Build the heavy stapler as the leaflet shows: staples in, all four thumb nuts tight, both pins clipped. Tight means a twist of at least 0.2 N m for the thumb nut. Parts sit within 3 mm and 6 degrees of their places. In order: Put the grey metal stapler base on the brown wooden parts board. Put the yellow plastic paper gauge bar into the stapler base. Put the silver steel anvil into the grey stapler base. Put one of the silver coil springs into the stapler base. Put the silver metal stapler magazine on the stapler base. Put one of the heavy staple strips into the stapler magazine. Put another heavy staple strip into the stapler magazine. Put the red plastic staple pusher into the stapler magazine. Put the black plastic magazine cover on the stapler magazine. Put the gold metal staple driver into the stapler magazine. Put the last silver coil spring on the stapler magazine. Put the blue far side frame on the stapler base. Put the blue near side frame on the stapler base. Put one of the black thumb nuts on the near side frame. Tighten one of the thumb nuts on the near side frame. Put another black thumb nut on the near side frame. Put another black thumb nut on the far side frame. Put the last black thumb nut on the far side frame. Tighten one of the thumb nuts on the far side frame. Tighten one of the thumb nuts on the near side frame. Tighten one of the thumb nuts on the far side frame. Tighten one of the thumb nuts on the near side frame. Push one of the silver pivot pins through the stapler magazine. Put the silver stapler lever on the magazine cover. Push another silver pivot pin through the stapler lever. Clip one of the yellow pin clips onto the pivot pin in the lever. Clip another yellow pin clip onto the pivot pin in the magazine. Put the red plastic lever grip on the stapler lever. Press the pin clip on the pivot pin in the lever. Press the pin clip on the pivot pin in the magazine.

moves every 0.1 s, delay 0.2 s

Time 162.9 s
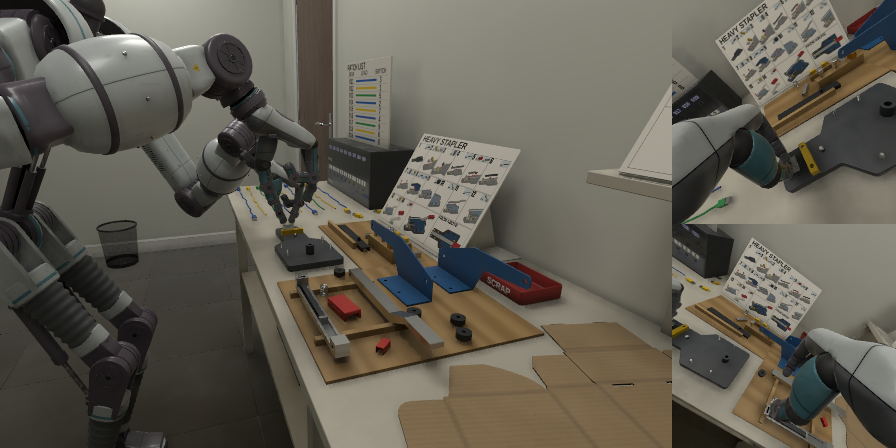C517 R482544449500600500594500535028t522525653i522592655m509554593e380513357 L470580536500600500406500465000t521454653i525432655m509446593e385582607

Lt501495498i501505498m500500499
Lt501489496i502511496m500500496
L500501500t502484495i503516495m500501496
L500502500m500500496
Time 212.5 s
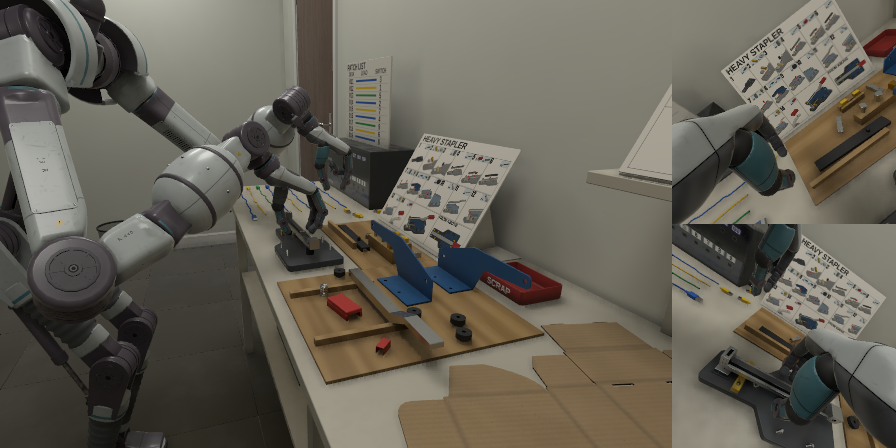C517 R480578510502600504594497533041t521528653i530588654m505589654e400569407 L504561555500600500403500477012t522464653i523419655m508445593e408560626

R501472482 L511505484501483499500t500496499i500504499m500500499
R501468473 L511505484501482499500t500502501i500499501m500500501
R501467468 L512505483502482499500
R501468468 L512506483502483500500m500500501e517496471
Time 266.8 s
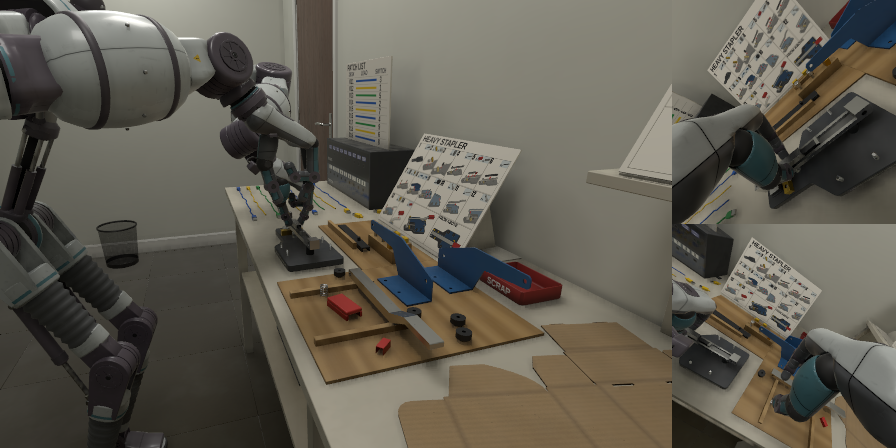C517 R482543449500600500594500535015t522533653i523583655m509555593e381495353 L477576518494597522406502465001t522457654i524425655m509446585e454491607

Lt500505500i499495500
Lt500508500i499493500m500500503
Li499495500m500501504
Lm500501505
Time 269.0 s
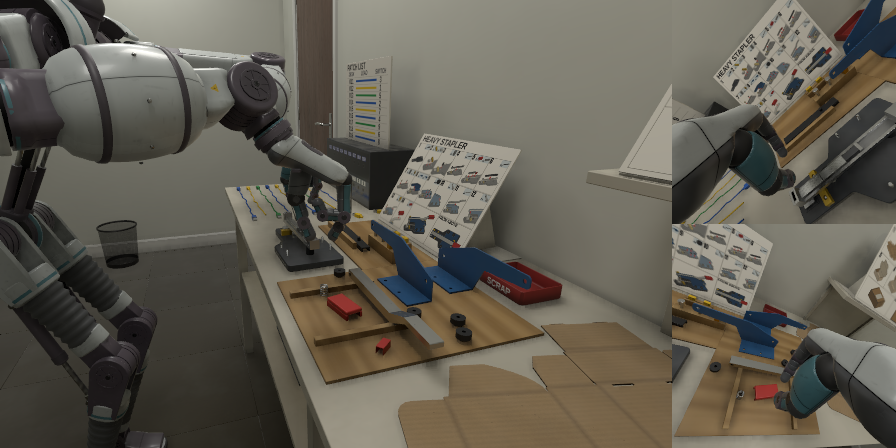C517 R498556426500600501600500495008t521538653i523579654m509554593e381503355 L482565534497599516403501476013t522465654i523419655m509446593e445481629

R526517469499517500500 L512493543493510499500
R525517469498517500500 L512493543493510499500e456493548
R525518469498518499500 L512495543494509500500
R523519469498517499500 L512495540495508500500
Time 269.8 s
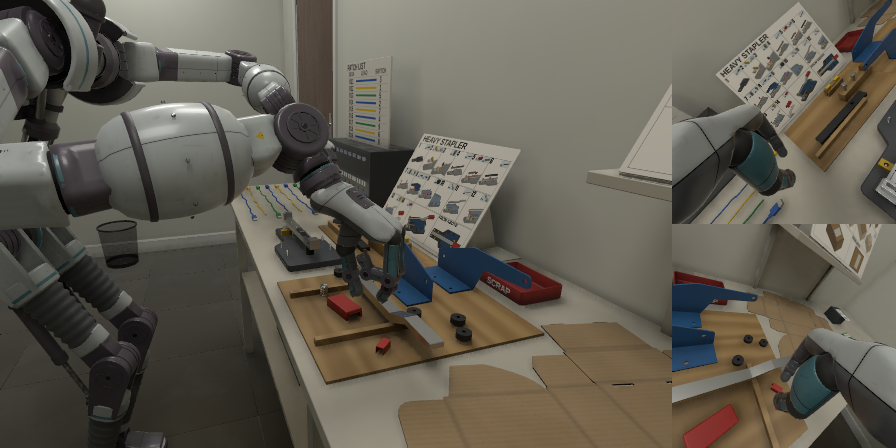C517 R517571401499600501587501451009t521537653i523579655m509554593e389524364 L492561566499600502400499502013t522465654i523419655m509446593e415476666

R504523493
R505518495
R504513495
R502508497
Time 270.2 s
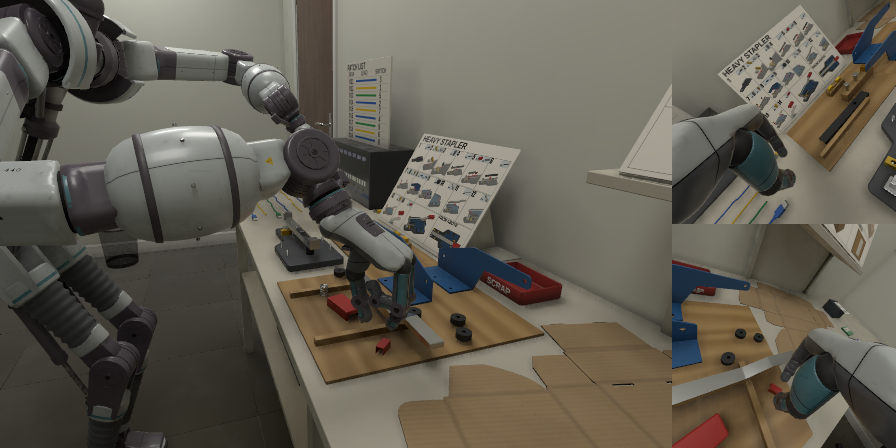C517 R520579396499600501585501448009t521537653i523579655m509554593e389528366 L492561568500600500400500503013t522465654i523419655m509446593e413475668

R500504498
L500500500
R500500500
hold
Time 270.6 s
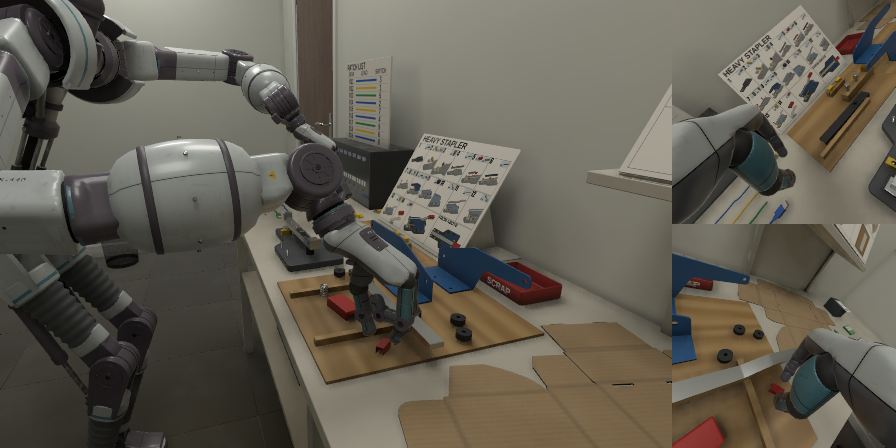C517 R521583395500600500585500448009t521537653i523579655m509554593e389529367 L492560568500600500400500503013t522465654i523419655m509446593e413475668

hold
R500501500
R500502500
R500504500
R500506500
R500507500
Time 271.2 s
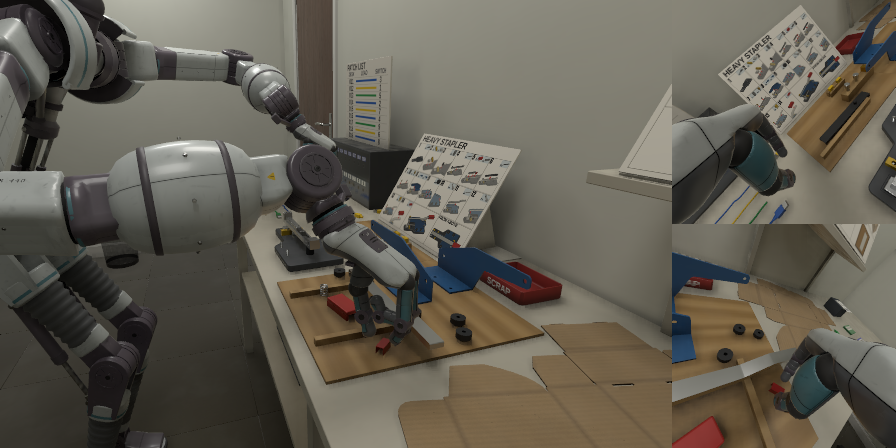C517 R521584395500600500585500448009t521537653i523579655m509554593e389530367 L492560569500600500400500503013t522465654i523419655m509446593e413475668

R500507500
R500506499
R500506499
R501504500
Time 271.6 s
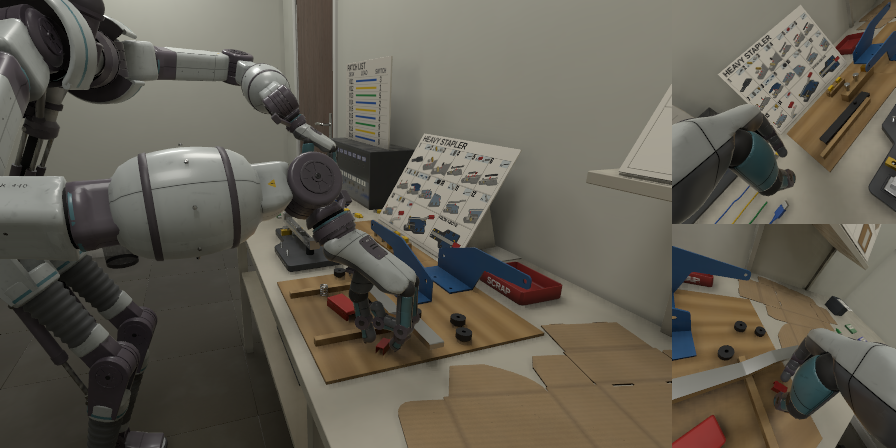C517 R521586395500600500585500448009t521537653i523579655m509554593e389531368 L493560568500600500400500503013t522465654i523419655m509446593e413475668

R500503500
R500502500
hold
hold
Rt500504500i500498500
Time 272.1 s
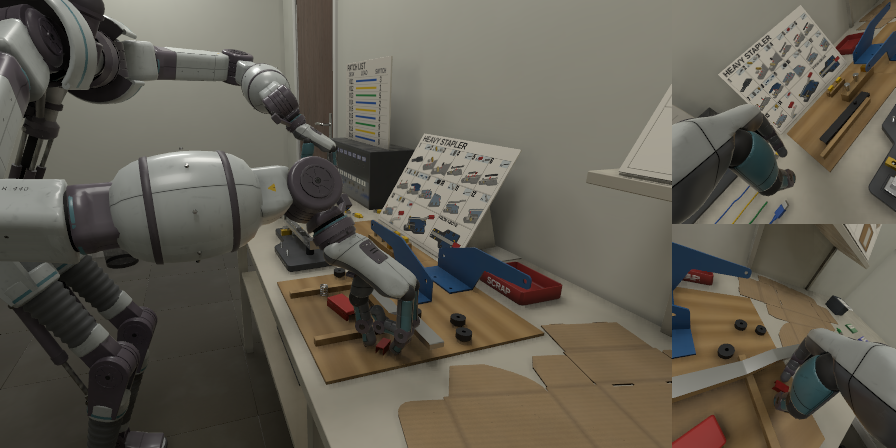C517 R521588394500600500585500448009t521537653i523579655m509554593e389531368 L492560569500600500400500503013t522465654i523419655m509446593e413475668

Rt500505500i500496500
Rt500505500
Rt500505500i500495500
Rt500504500i501495500
Rt500504500i501494500
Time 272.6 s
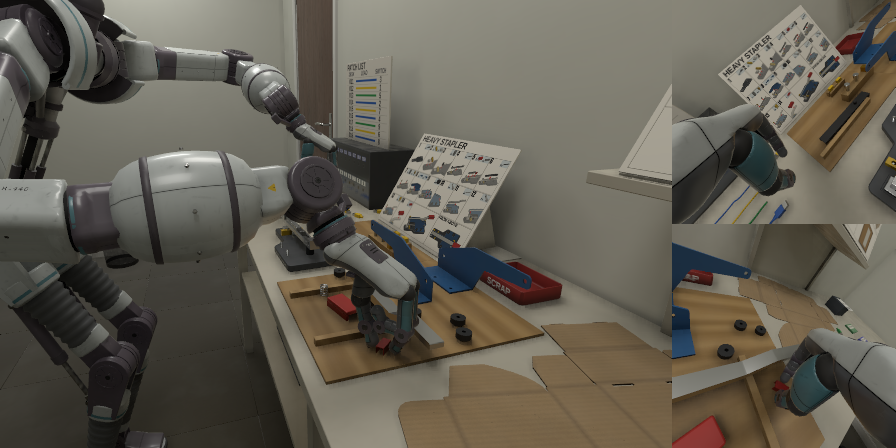C517 R521587394500600500585500448004t521541653i523577655m509554593e389531368 L492560569500600500400500503013t522465654i523419655m509446593e413475668

Rt500504500i501493500
Rt500502499i500496499m500500499
R499502500t501503499i501495498m500500497
R499500500m500499496
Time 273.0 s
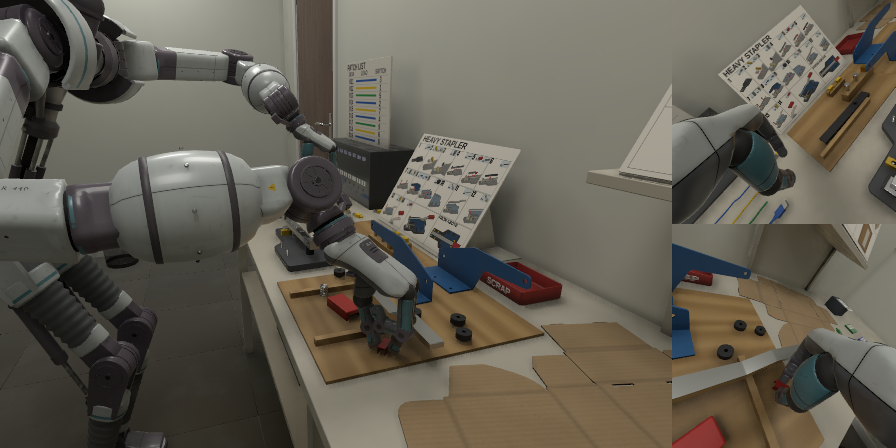C517 R521587394501600500585499448000t521544654i524575656m509554593e389531368 L492560569500600500400500503013t522465654i523419655m509446593e413475668

R500495500t500506499i501494499m500499496
R500491500t500505499m500500496
R500488500
R500489501
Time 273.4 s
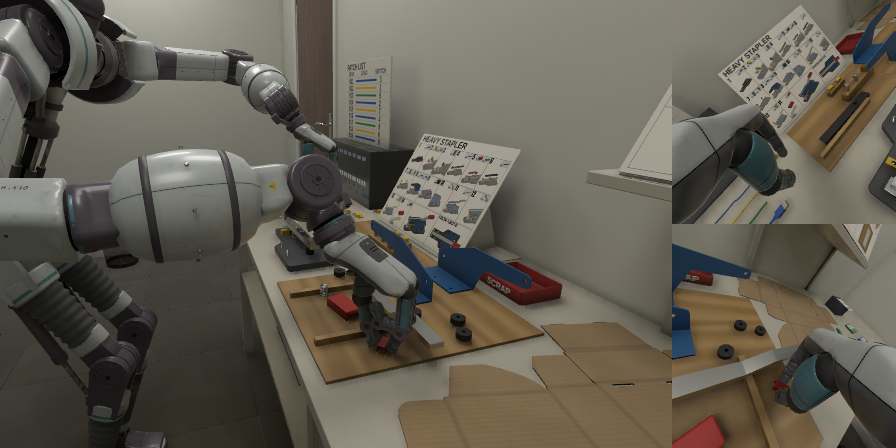C517 R521586394500600500585500448000t521544654i524574656m509553589e389531368 L493560568500600500400500503013t522465654i523419655m509446593e413475668

R501491501m500501498
R501494501
R500497500
hold
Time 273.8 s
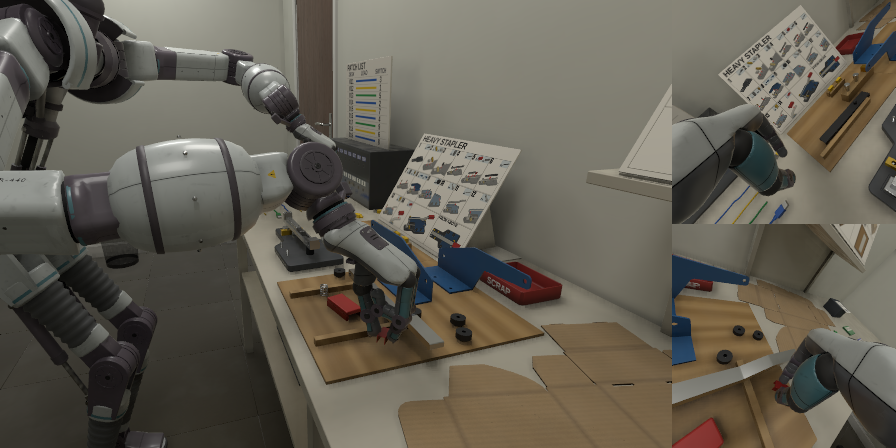C517 R521582395500600500585500448000t521544654i524574656m509554586e389530367 L492560569500600500400500503013t522465654i523419655m509446593e413475668

hold
hold
R498495503
R496487506e501493495
R494474512
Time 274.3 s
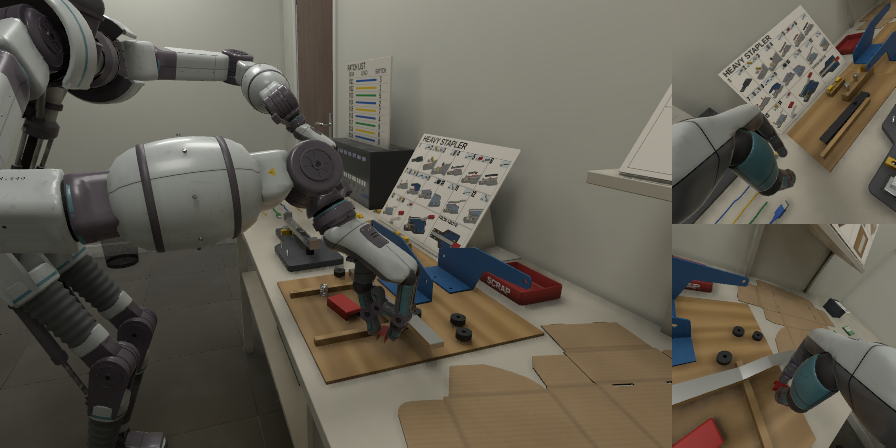C517 R521582395500600500585500448000t521544654i524574656m509555585e390529367 L492560568500600500400500503013t522465654i523419655m509446593e413475668

R492466519
R489466529499497500500
R485477539498493500500
R483489546498489500500
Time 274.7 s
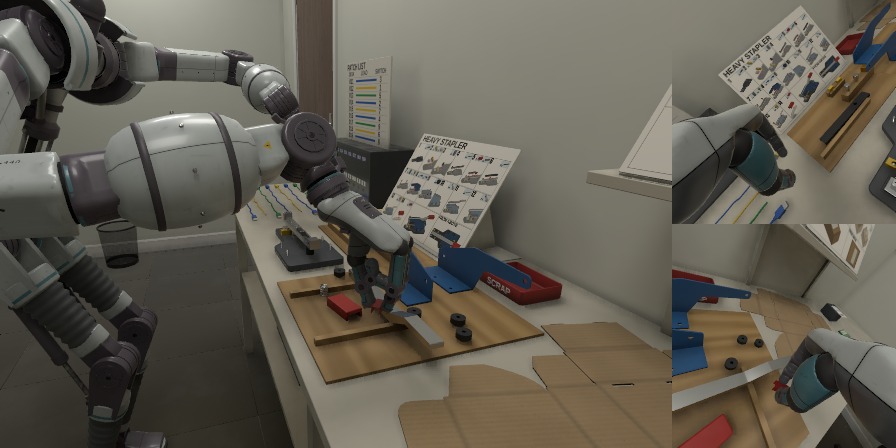C517 R518571400501600500585499448000t521544654i524574656m509555585e390526365 L493560568500600500400500503013t522465654i523419655m509446593e413476668

R482496550498487500500e503503503
R482499550497487500500t502505499
R483499550497487500500
R482499551498487500500
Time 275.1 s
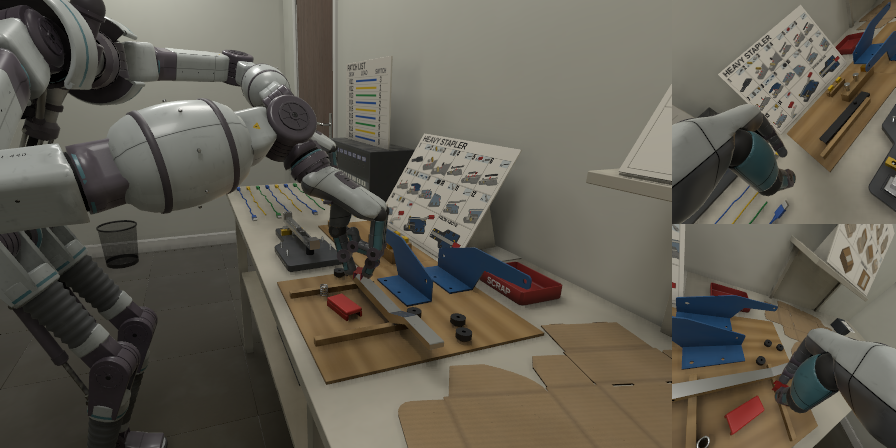C517 R512566419501600496592497462000t521544654i524574656m509555585e391526366 L493560568500600500400500503013t522465654i523419655m509446593e413476668

R481499552498487500500
R480499552498487500500e510512511
R481500551497487500500
R482500550497487499500
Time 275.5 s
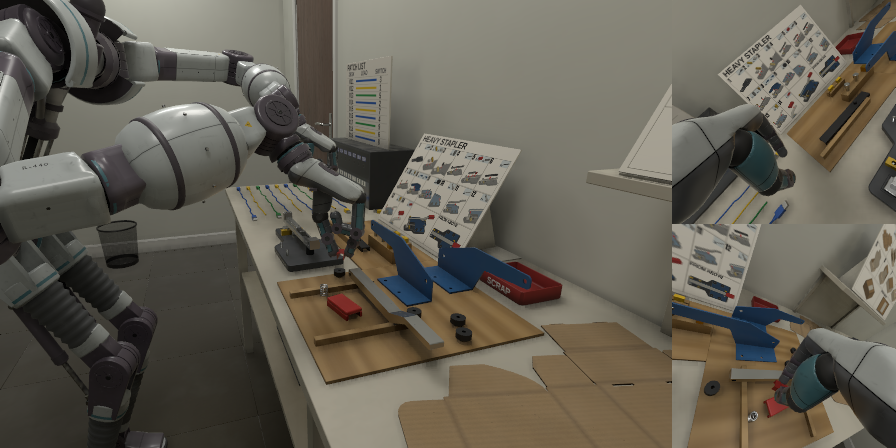C517 R505566440503600492598495479000t522544654i524574656m509555585e394531369 L493560568500600500400500503013t522465654i523419655m509446593e413476668

R482501550498488499500
R481500550498488500500
R481500551497487500500e517516520
R481499550497487500500
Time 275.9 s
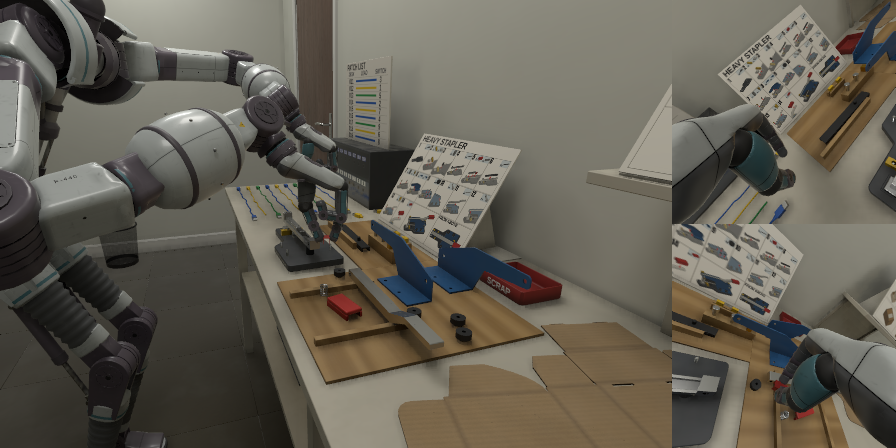C517 R497566460506599489600493497000t522544654i524574656m509555585e399537375 L493560568500600500400500503013t522465654i523419655m509446593e413476668

R481499549497487500500
R481499549498487500500
R481499549498487499500
R483500548498488499500e519515527
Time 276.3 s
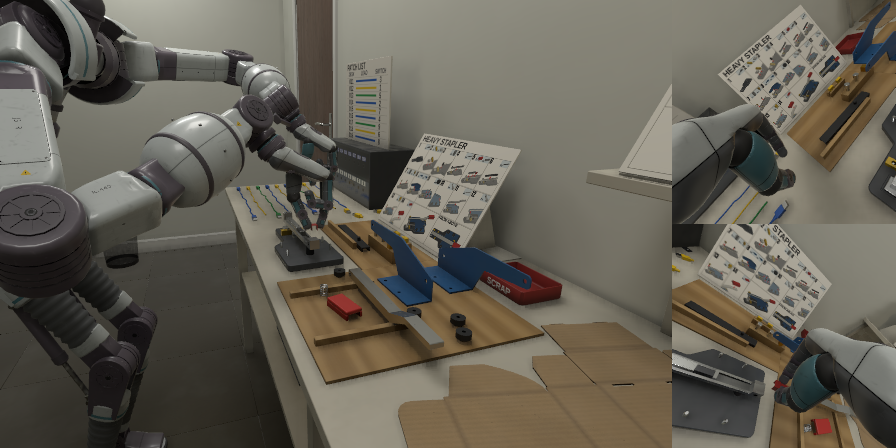C517 R490566480509599486599493515000t522544654i524574656m509555585e406544384 L492560568500600500400500503013t522465654i523419655m509446593e413476668

R485503545498489500500
R490505532498493500500
R494507518
R497508509
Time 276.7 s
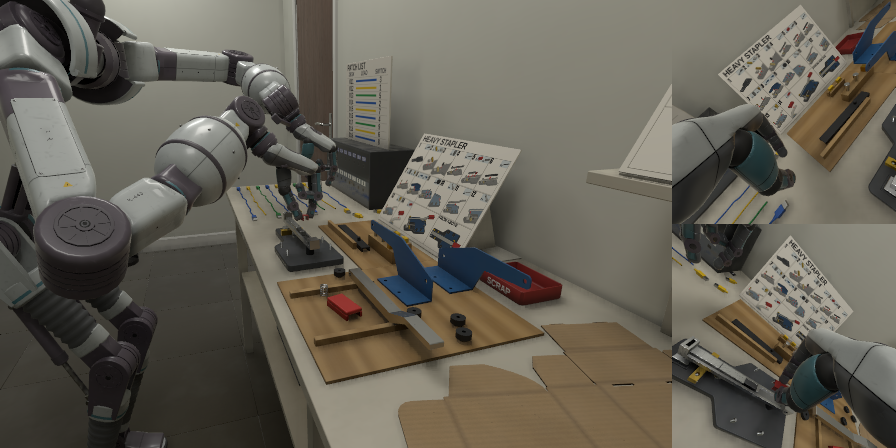C517 R484566499513598484595493531000t522544654i524574656m509555585e414551396 L492560569500600500400500503013t522465654i523419655m509446593e413476668

R497508508
R497508508
R497508508501500500500
R497508507
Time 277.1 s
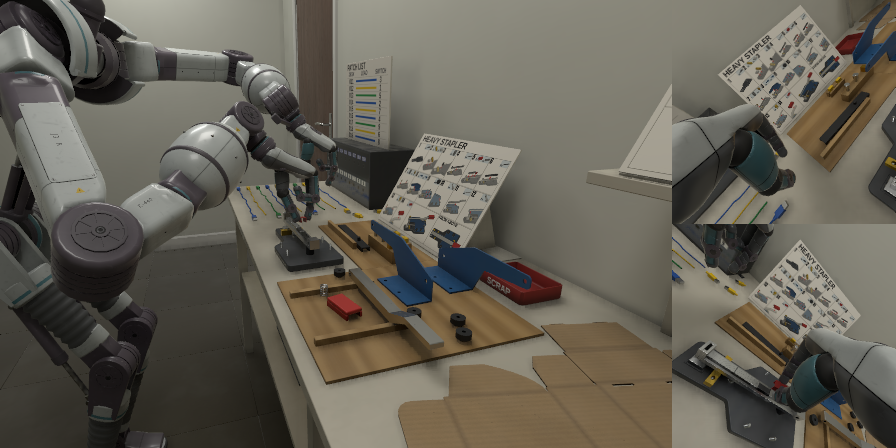C517 R482569504513598484594493532000t522544654i524574656m509555585e415554400 L492560568500600500400500503013t522465654i523419655m509446593e413476668

R497508507
R498506505
R499504503
hold
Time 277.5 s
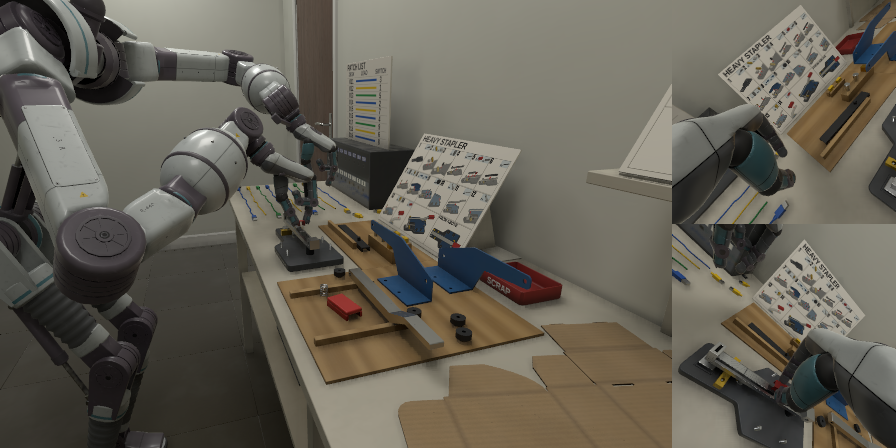C517 R481572507513598484594493532000t522544654i524574656m509555585e414557402 L492560568500600500400500503013t522465654i523419655m509446593e413476668

R500501501
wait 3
R499500499
R499501499
R499501499501501501500
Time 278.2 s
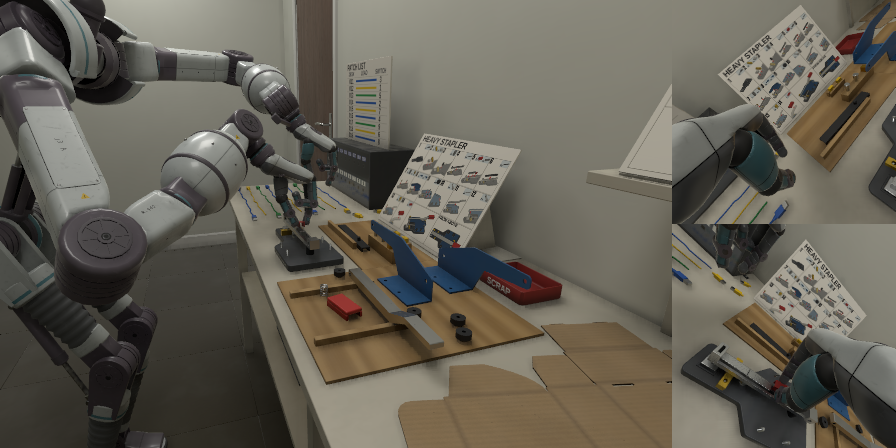C517 R481573507513598484594493532000t522544654i524574656m509555585e414557403 L493560568500600500400500503013t522465654i523419655m509446593e413476668

R499502499
R500502499
R500503499
R500503500
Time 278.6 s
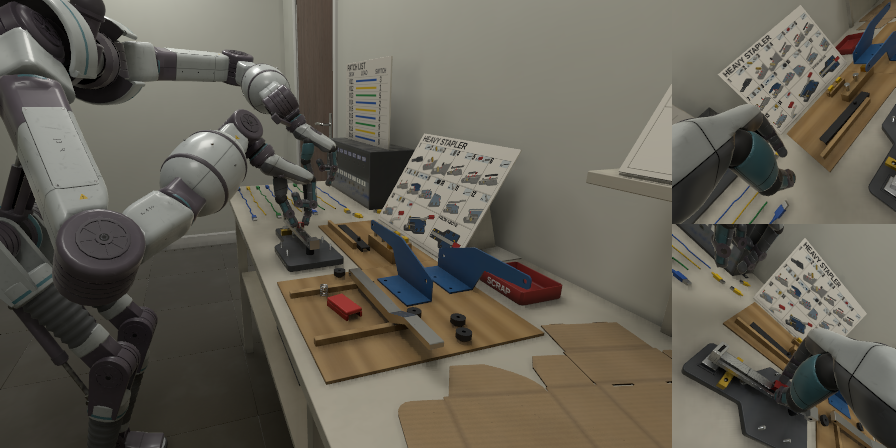C517 R481573507512598485595493531000t522544654i524574656m509555585e414558403 L492560568500600500400500503013t522465654i523419655m509446593e413476668

hold
R500502501
R500501502
R500502501503501501500
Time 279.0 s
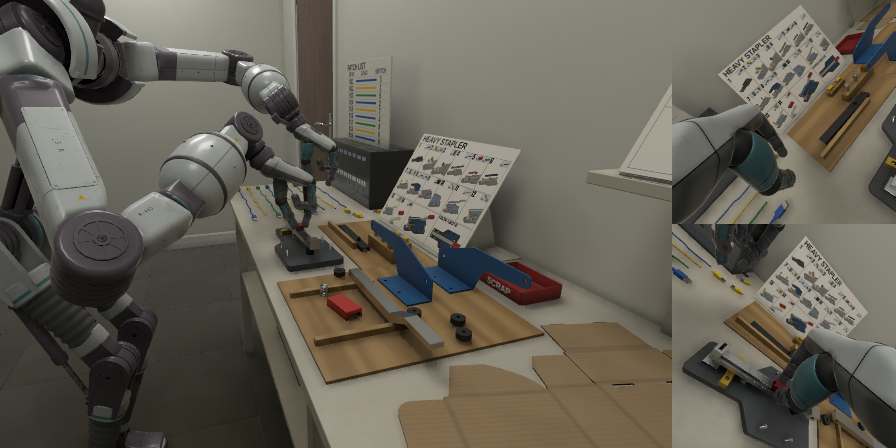C517 R481574507512598485595493531000t522544654i524574656m509555585e413558403 L492560568500600500400500503013t522465654i523419655m509446593e413476668

R500502499506501502500
R501503498507500503500
R501503498508499503500e492495488
R501503498508500503500
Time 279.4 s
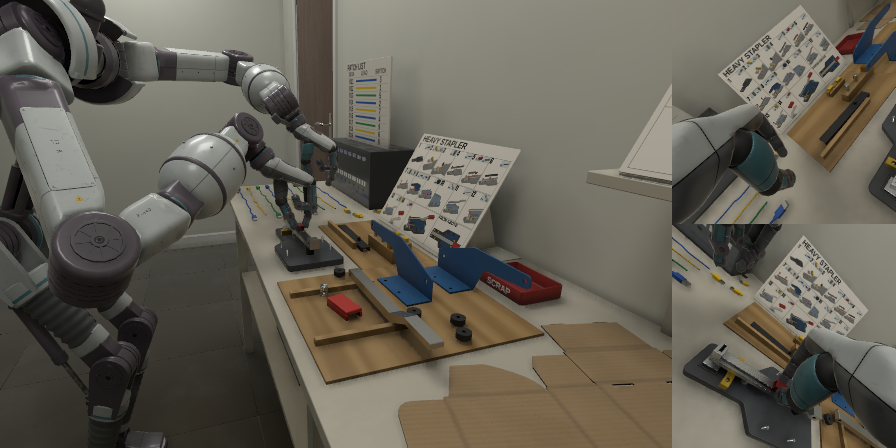C517 R481575507510599489595493530000t522544654i524574656m509555585e412558402 L493560568500600500400500503013t522465654i523419655m509446593e413476668

R501503497508500503500
R501502498
R500502498502500501500
hold
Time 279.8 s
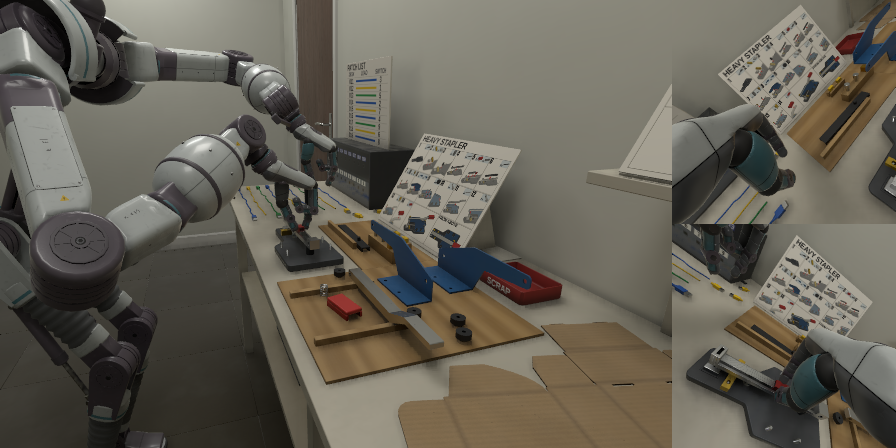C517 R481576507506600499595494530000t522545654i524573656m509555585e408557397 L493560569500600500400500503013t522465654i523419655m509446593e413476668

R500501500
hold
hold
hold
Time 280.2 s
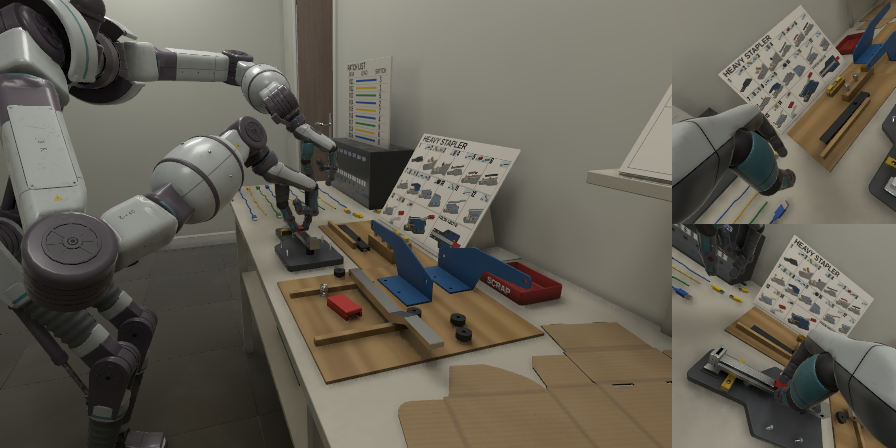C517 R481576506506600501595494530000t522545654i524573656m509555585e407557397 L493560569500600500400500503013t522465654i523419655m509446593e413476668

hold
R501500500
hold
hold
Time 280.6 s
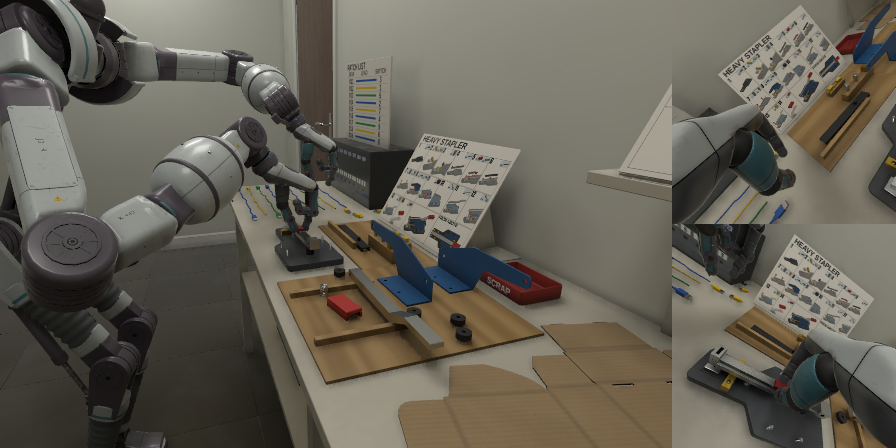C517 R481577506506600501595494530000t522545654i524573656m509555585e407557397 L492560568500600500400500503013t522465654i523419655m509446593e413476668

hold
Rt500502499i500497499
Rt499500500i500499500
Rt500499500i500501500
hold
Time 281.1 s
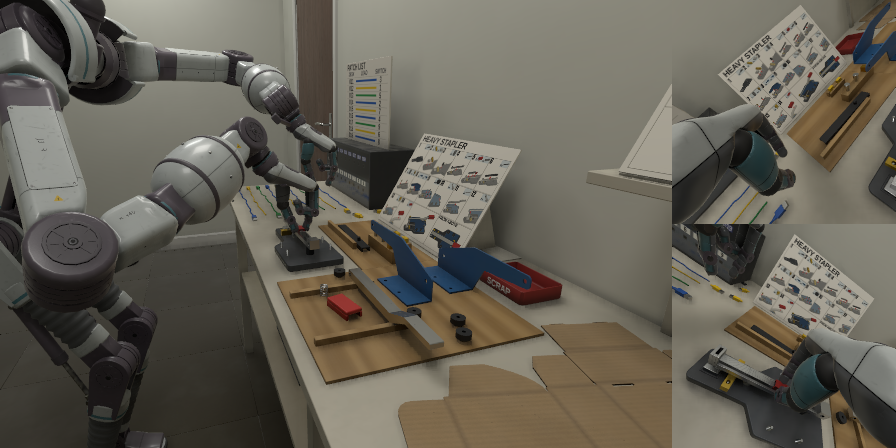C517 R481577506506600501595494530000t522544654i524573656m509555585e407557397 L492560568500600500400500503013t522465654i523419655m509446593e413476668

Rt501499500i500501500
Ri500502500
Rt500495500i499505500
Rt500493499i499507499m500500503
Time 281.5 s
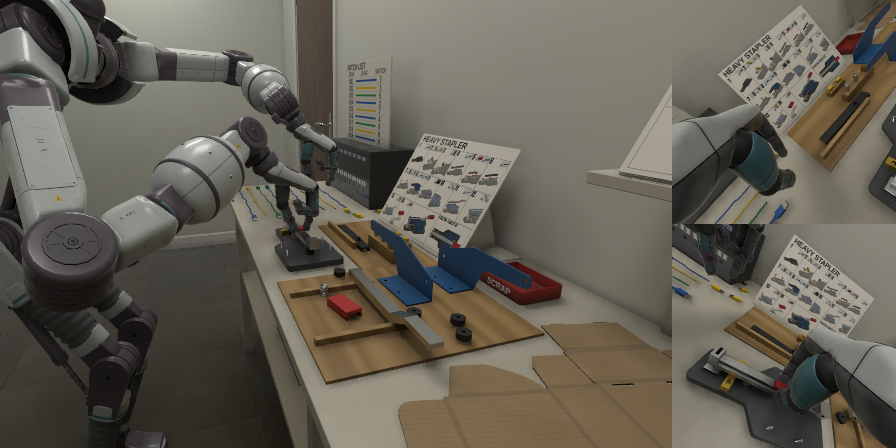C517 R481577506506600501595494530001t522543654i524575656m509555585e407557397 L493560568500600500400500503013t522465654i523419655m509446593e413476668

Rt499493499
hold
Rm500500503
hold
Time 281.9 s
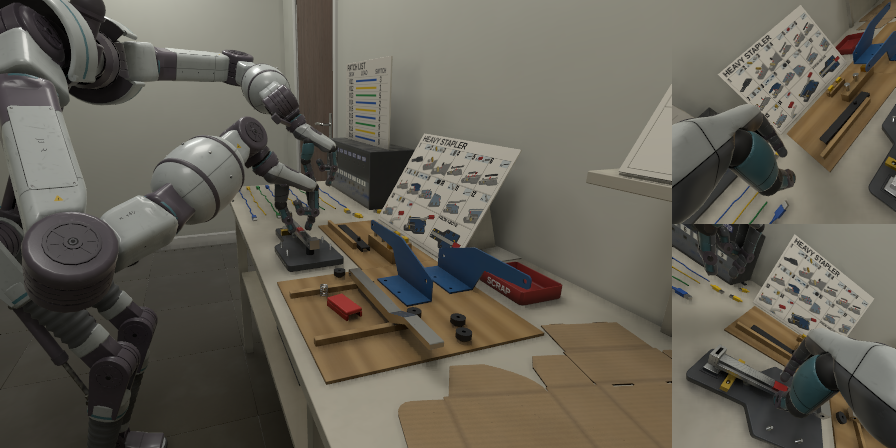C517 R481577506506600501595494530010t522537653i523580655m509555588e407557397 L493560568500600500400500503013t522465654i523419655m509446593e413476668

Rm500500503
Rm500500502
Ri500499500m500500502
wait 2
R500498500
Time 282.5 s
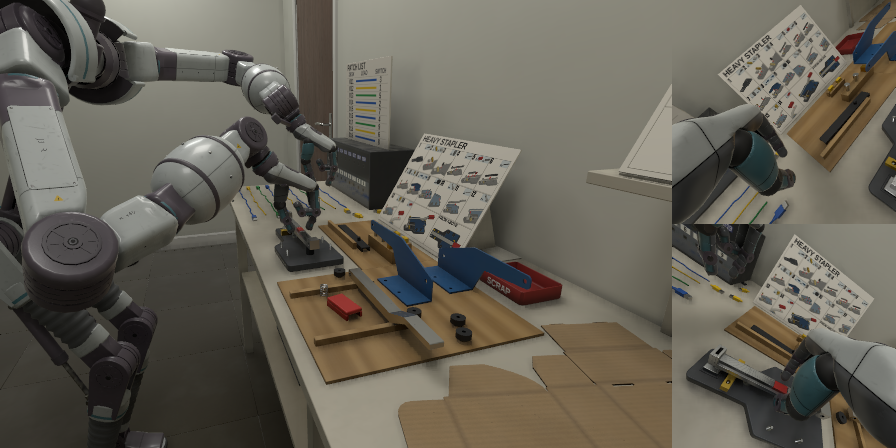C517 R481577506506600501595494530013t521535653i523581655m509555592e407557397 L493560568500600500400500503013t522465654i523419655m509446593e413476668

R500494500
R500488500
R500484500
R500482500
R501483499
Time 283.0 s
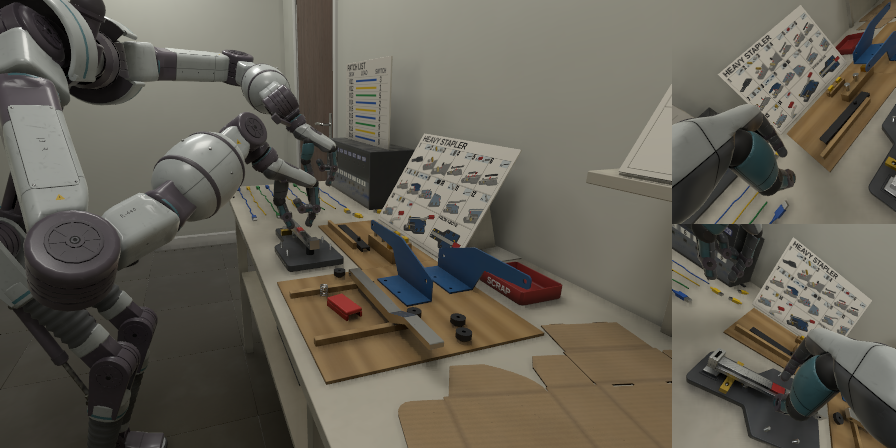C517 R481573506506600501595494530013t521535653i523581655m509555592e408556397 L493560568500600500400500503013t522465654i523419655m509446593e413476668

R501487500
R501491500
hold
hold
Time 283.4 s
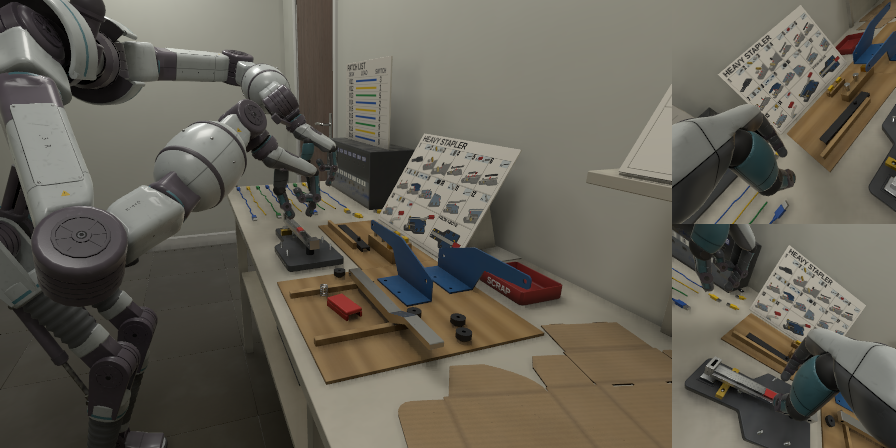C517 R481567506506600501595494530013t521535653i523581655m509555592e411555397 L493560568500600500400500503013t522465654i523419655m509446593e413476668

hold
Ri500501500
Rt500495501i499507501
Rt499480503i498523502
Rt500465502i499534501
Rt501462499i500535498
